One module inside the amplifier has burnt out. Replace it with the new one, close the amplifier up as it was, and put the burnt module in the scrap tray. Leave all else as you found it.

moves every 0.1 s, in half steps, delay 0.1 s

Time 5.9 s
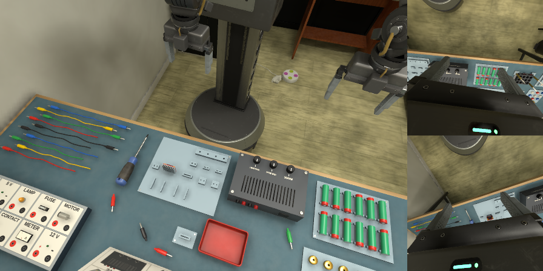C558 R488622384500600500591500458110e440543422 L593619344500600500591500457110e634533389

hold
R500494500 L500494500
R500482500e500484500 L500482500e500484500
R500466500e500466500 L500466500e500466500
R500452502e500452500 L500450502e500452500
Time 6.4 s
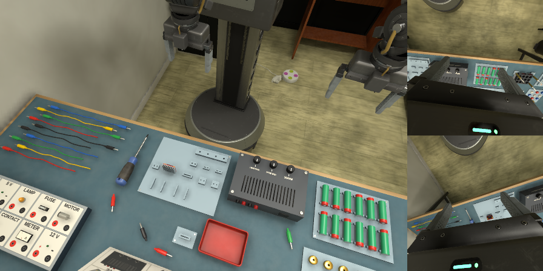C558 R488620384500600500591500458110e441542423 L593616344500600500591500458110e634532389

R500442502e502446502 L500442502e498446504
R500444500e502448502 L500444502e498448502
R500450500e500452500 L500450500e500452500
R500454500e500452500 L500454500e500454500
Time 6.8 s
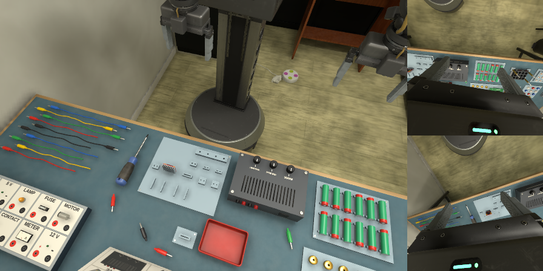C558 R488609384500600500591500458110e441532423 L593605344500600500591500458110e633522389

R500454500e500452500 L498454500e500452500
R500454500e500454500 L500454500e500454500
R500460502e498458498 L500458502e500458498
R500468502e498464496 L500468500e502462496
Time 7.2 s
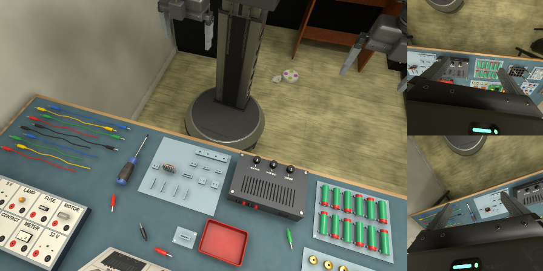C558 R488601384500600500591500458110e441522423 L593598344500600500591500457110e634513389

L500484500
hold
hold
L498498500
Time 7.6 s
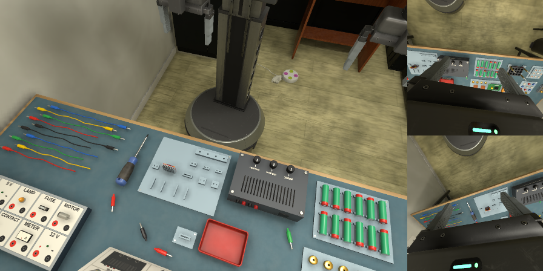C558 R488597385500600500591500458110e440518422 L593594344500600500591500457110e634508389

R500496500
hold
B500500502
B500500509
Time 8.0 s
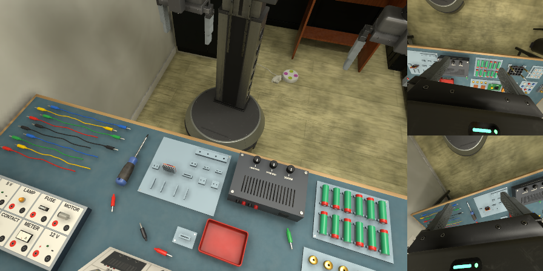C558 R488597384500600500591500458110e441518422 L593593344500600500591500458110e634508389

R500500500 B501500519
B502500529
L506500501 B502500539
B502500548
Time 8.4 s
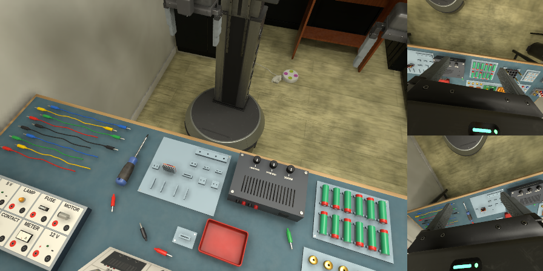C558 R494597381500600500593500463110e444518418 L601593347500600500593500463110e638508393

R504500500 L504500502 B503500556
B503500562
B504500569
B504500574
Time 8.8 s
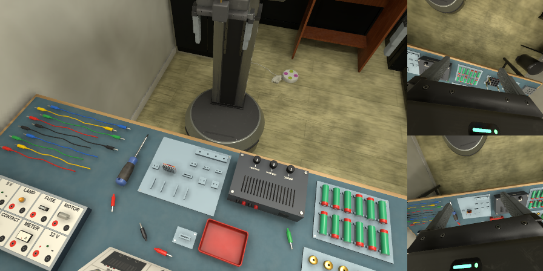C558 R513597376500600500598500479110e456518404 L624594360500600500598500479110e652508410

L502498502 B504500579
R502498500 B504500581
B504500584
L500500502 B504500585
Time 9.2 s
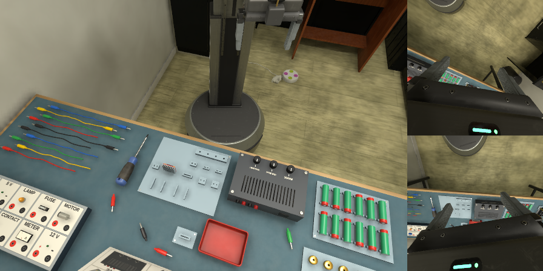C558 R539597372500600500600500502110e477518388 L651593383500600500600500502110e666508438

B504500583
B505500581
B504500579
B504500574
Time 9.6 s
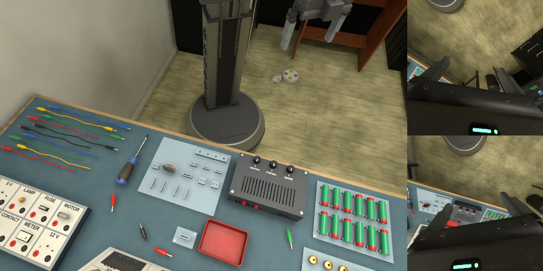C558 R567597376500600500596500526110e503518376 L673594413500600500597500526110e674508470

B504500567
L498498500 B503500561
B503500554
R496500500 B502500545
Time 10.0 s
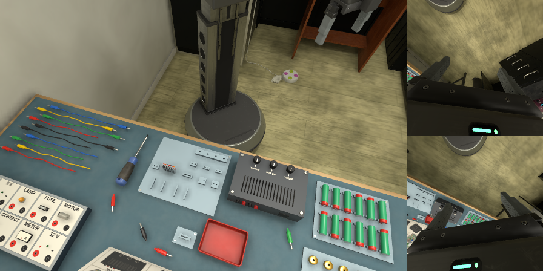C558 R588597384500600500590500544110e526518371 L684594441500600500590500544110e675508498

L498498498 B502500537
B501500527
L496498498 B501500517
R496500498 L497500496 B502500507
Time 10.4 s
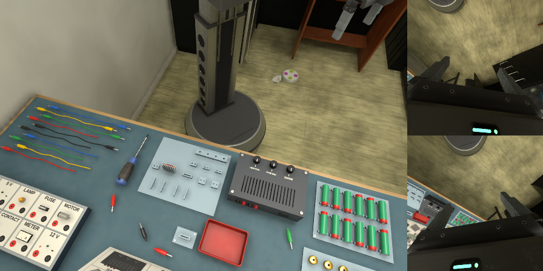C558 R597597389500600500585500553110e539518370 L688594454500600500585500552110e673508513

B509500501
R498500496 B522500499
B537500500
B549500501
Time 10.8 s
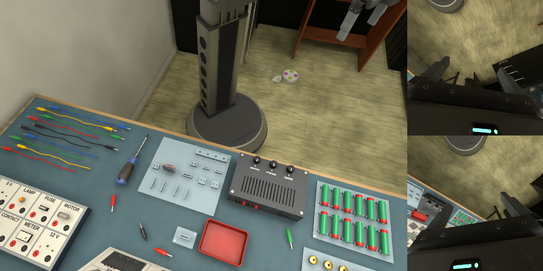C558 R600596385500600499585500553110e542518366 L690593452500600499585500553110e675508511

B556500501
B558500502
B555500502
B547500501
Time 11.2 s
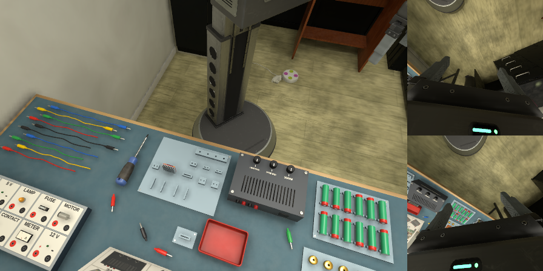C558 R614597364500600500584500554110e554518348 L704594431500600500584500554110e686508492

B533500500
B519500500
B506500498
B500500490
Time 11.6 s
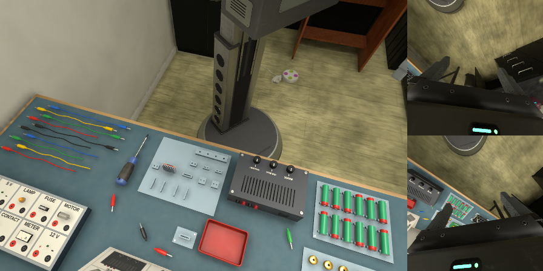C558 R621598354500600501584500554110e562518335 L711594420500600500584500554110e694508480

B500500480
R496500498 L498498498 B501500470
B502500461
L501502490 B502500453
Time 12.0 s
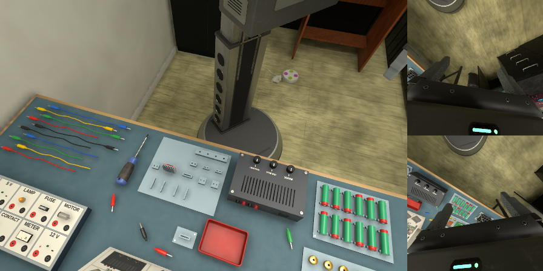C558 R615597352500600500587500550110e557518335 L709593415500600499587500550110e696508473

R498500498 B502500446
L496496502 B503500440
R496496503 L496496502 B503500433
B503500428
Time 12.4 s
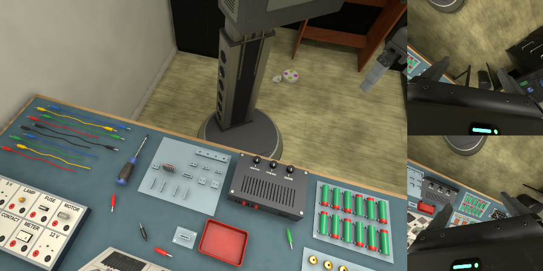C558 R598597341500600500594500534110e540518334 L701593386500600500594500534110e698508450

B503500423
B504500420
R498500502 B504500417
L498498502 B504500414
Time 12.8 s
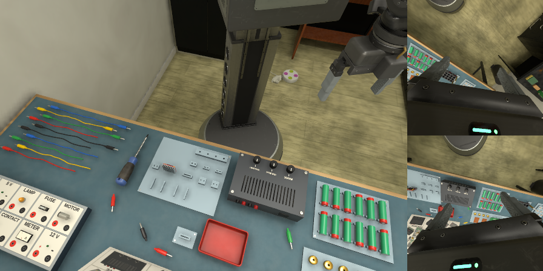C558 R573597332500600500599500511110e516518339 L684594352500600500599500511110e696508417

B504500416
B504500417
B504500419
B504500421
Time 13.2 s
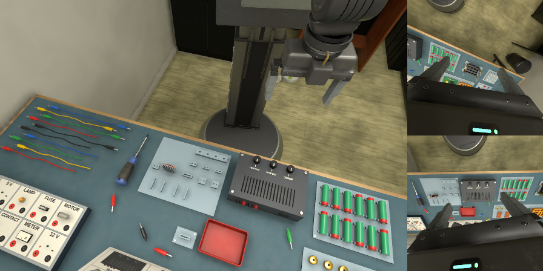C558 R545597330500600500599500487110e491518350 L657593322500600500599500487110e684508381

B503500425
B503500431
B503500436
L502500502 B503500443
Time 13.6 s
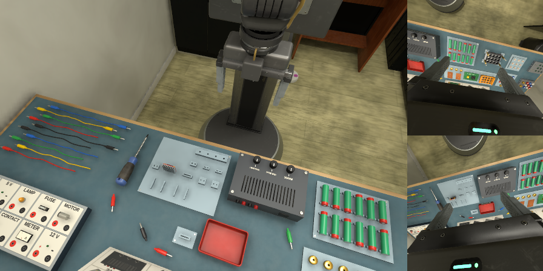C558 R520597333500600500594500466110e471518365 L628593302500600500594500466110e667508353

B502500451
L504500502 B502500458
B502500468
R502498500 B501500476
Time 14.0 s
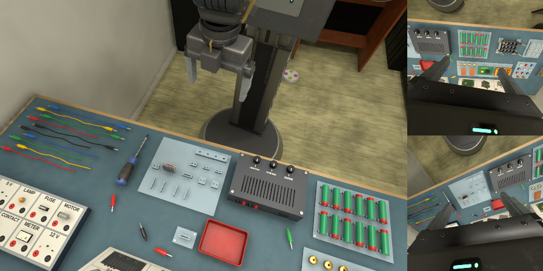C558 R505597338500600500588500453110e460518378 L608594292500600500588500453110e652508336

L502500500 B501500486
R504500498 L504500500
hold
hold
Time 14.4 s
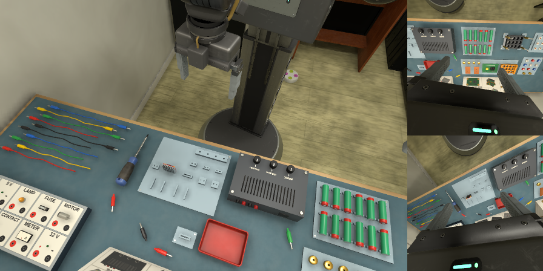C558 R502597340500600500587500450110e457518382 L602593290500600500587500450110e647508331

hold
hold
hold
hold
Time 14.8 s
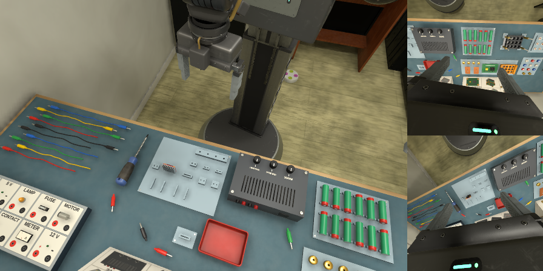C558 R502597340500600500587500450110e458518382 L603593290500600500587500450110e647508332

R498502498500504500500
R495504495500512500500
R487508492500522498500
R481514490500534498500e486510500
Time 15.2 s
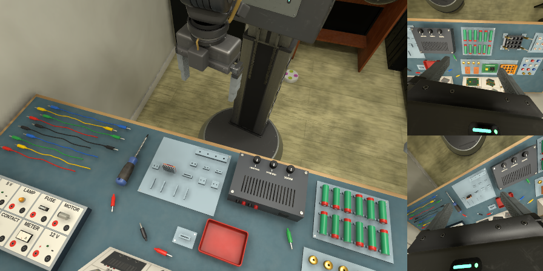C558 R501598339500600500584500446110e458518381 L603594290500600500587500450110e647508332

R473520487500546498500e484512500
R468524482500556498500e480514500
R460528479500566496500e474520501
R454534476500574496500e472524501
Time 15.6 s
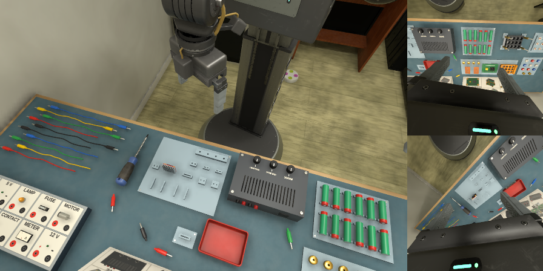C558 R496601336502600500562499422110e455521381 L603593290500600500587500450110e647508332

R448540478502582496500e470528500
R442542479502588498500e470528500
R438546480502592498500e468530502
R434550480502598498500e465532504
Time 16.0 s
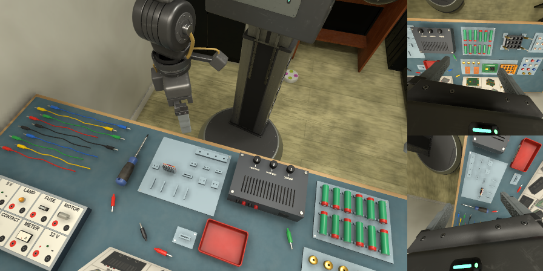C558 R485610332504600500509500400110e449526381 L603593290500600500587500450110e647508332

R430552481502600498500e465534504
R427556485502602498500e465534506
R425556491504602500500e465534506
R424556495504600500500e467534506
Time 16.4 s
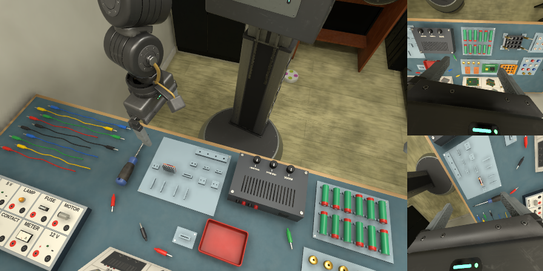C558 R472620329505600499444502417110e442533382 L603594290500600500587500450110e647508332

R426554497504596502500e469534508
R429554502502590502500e471534509
R431550504502586502500e473530509
R437546506502578502500e475526509
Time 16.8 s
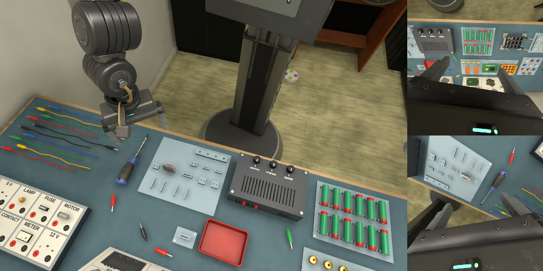C558 R457631328503600499405503468110e436540384 L603594290500600500587500450110e647508332

R442544509502570504500e479526508
R449538508502560504500e483522508
R457532509502550502500e485518506
R465524508502540502500e487514507
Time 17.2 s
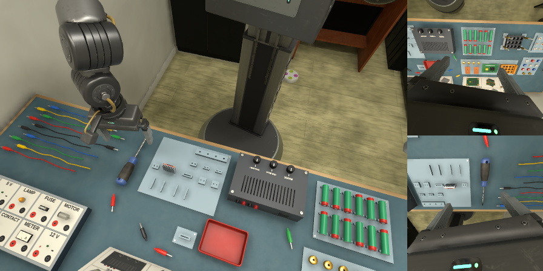C558 R446639330501600500401501514110e432545385 L603594290500600500587500450110e647508332

R477516505500528502500e491510505
R485512504500518502500e496506503
Re498502502
hold
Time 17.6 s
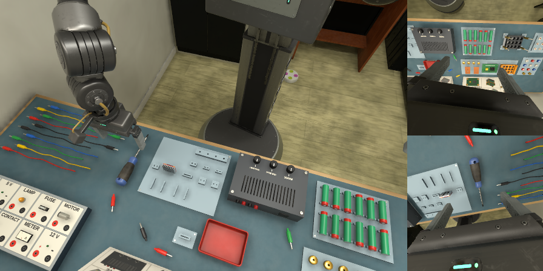C558 R441643331500600500405500532110e430547386 L603594290500600500587500450110e647508332

hold
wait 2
L504500500
L510500501
L520502500500502502500
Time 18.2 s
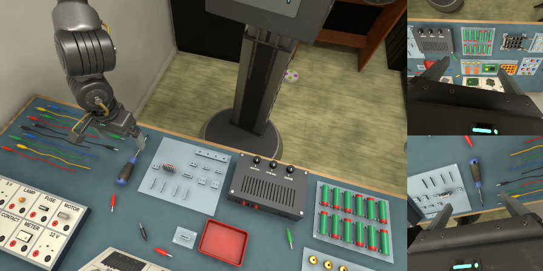C558 R441643331500600500405500531110e430547386 L603594290500600500587500450110e647508332

L528504501498502504500
L536506502497502506500e534510518
L542508505499504506500e538510523
L545514507499504506500e543516525
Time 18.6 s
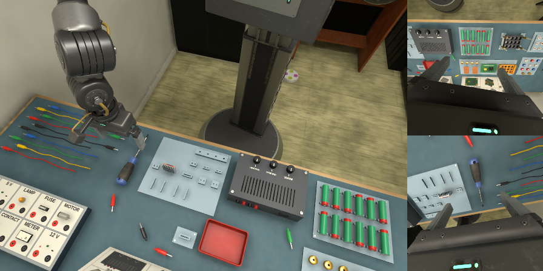C558 R442643331500600500405500531110e430547386 L609594290497600499586502449110e653510334

L549520512499506508500e551526528
L551526514499508508500e555534531
L548532518499510510500e557540529
L544540521499514512500e559548529
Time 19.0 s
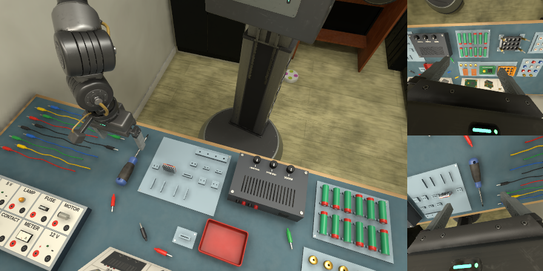C558 R441643331500600500405500531110e430547386 L617598292492600499584506446110e662514339

L538548523500516514500e559556529
L527556525500520516500e555568525
L515564530500522516500
L498570532500528518500
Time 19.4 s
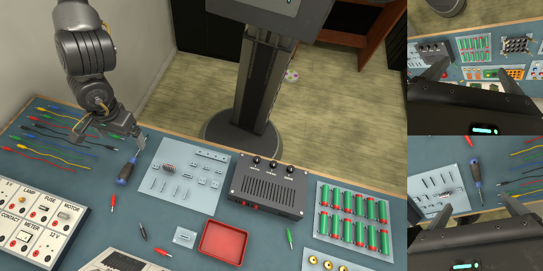C558 R442643331500600500405500531110e430547386 L625609297481598500575515435110e674526345

L482574532500532520500e536588506
L466576532499536522500e528598499
L450576534497542522500e519602490
L434572532495546522500e507598479
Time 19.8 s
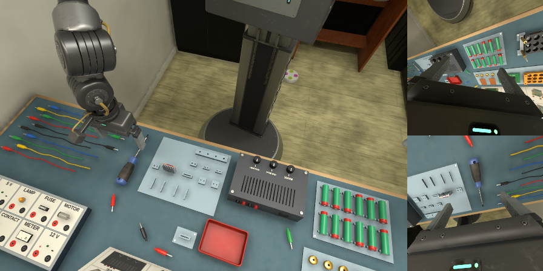C558 R442643331500600500405500531110e430547386 L621624304468594506555524420110e682543346

L415568534493552523500e494596467
L403562535491556523500
Re500500502 L395552536487560523500e470584452
L391544535485564520500e458574445
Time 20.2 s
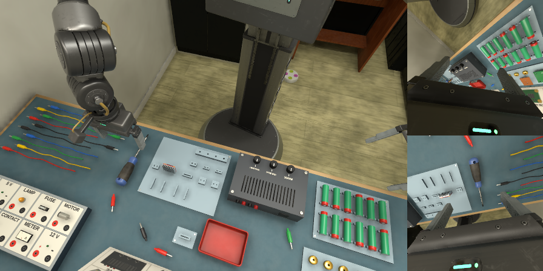C558 R442643331500600500405500531110e430547386 L605637310457589516519526405110e681562341

L389532533481566520500e445558435
L391526535480568518500e436546432
L395518538478570515500e428532429
L403510537476570513500e422518428
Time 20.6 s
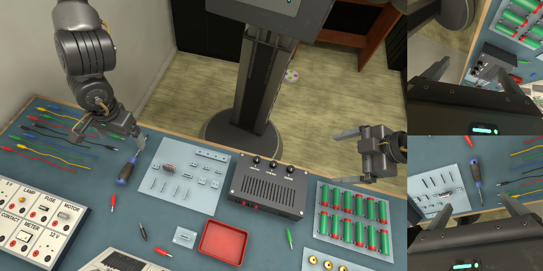C558 R442642331500600500405500531110e430547386 L583643318455586525471513405110e671575329

L416506532475570511500e420502432
L426502529473572509500e415486433
L439498525471570505500e415472437
L451496518469568502500e416464444
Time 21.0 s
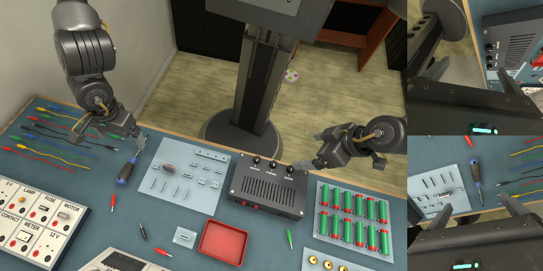C558 R442643331500600500405500531110e430547386 L567645324463588531429495430110e655576315

L462494512470564500500e419454452
L473494505472560497500e422444460
L484492500472558495500e428438465
L493492493473554493500e435440474
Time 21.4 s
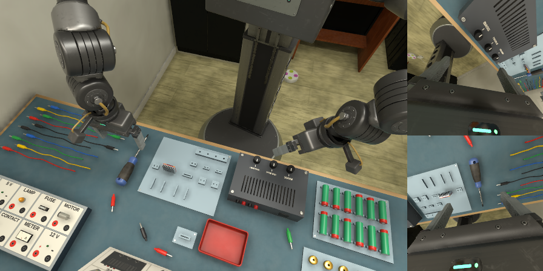C558 R441642331500600500405500531110e430547386 L560644326476593526406485468110e638567306

L499490488473550491500e440436481
L504486482475544489500e445434485
L509486479477540489500e451436492
L511486479481534490500e458442497
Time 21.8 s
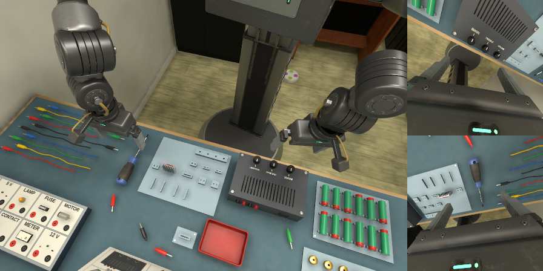C558 R441642331500600500405500531110e430547386 L560641324488598515401488504110e626555302

L513488479483530490500e464450500
L513486479485524490500e468454502
L510488481487520492500e473462503
L510490485489516493500e479470504
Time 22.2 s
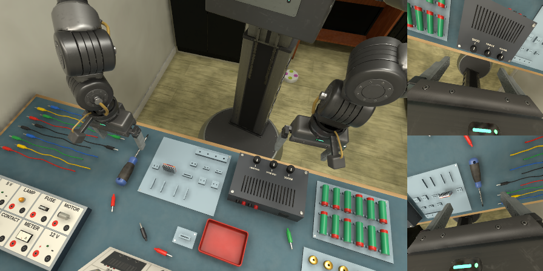C558 R441643331500600500405500531110e430547386 L562639319497600505403496524110e618545302

L507492489493512495500e485478504
L505494495495508495500
hold
hold
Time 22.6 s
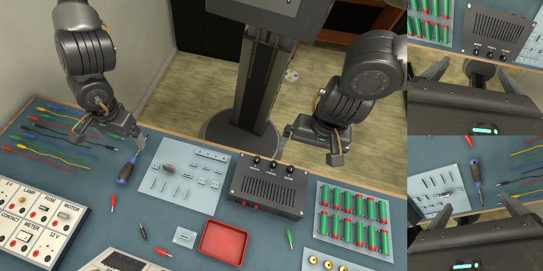C558 R442643331500600500405500531110e430547386 L563637317500600500405500532110e615540303

hold
L500508500500500500492
L500516500500500500475
L498528500
L498534500500500500479
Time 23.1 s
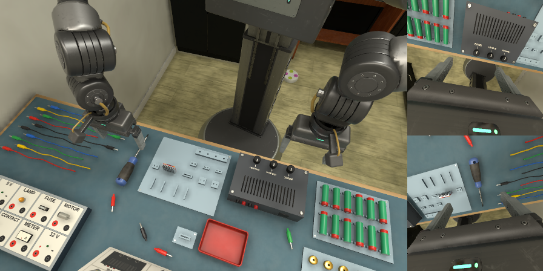C558 R442643331500600500405500531110e430547386 L563639317500600500405500532090e614541302

L498538502
L498536500500500500482
L498538500
L498536500500500502486
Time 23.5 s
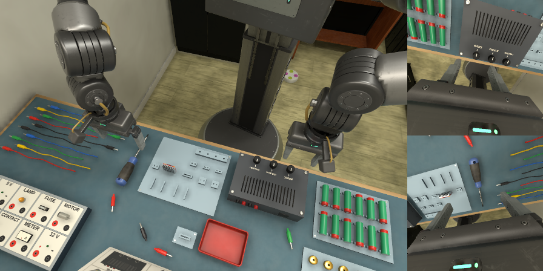C558 R441643331500600500405500531110e430547386 L563646317501600500405501532055e612546301

L498532502
L500526502500500500495
L500520502
L500514502
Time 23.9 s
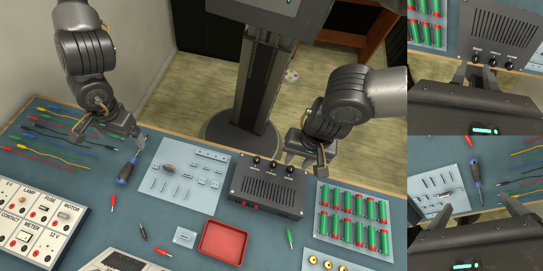C558 R442643331500600500405500531110e430547386 L563652317500600500405500532036e611551300

L500508500
hold
L500500500
hold
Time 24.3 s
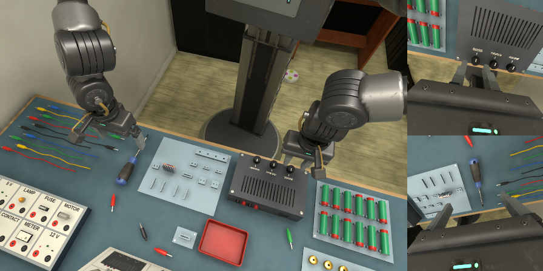C558 R441643331500600500405500531110e430547386 L563654318500600500405500532036e611553300

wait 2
L500504502
L500510502
L500518502
L500524500500500500503e494512497
